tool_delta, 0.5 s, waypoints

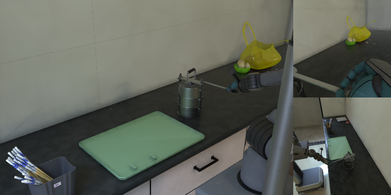R 356 636 1427, -62 64 45, 57 -2 82, 0, tips 15 35 90, 15 52 91, 5 38 52. Base. Camera 819, 0 43 90, 100 1 0

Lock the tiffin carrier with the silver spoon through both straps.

R508500508500500500501t500505498i501496498m500500501 B500500500
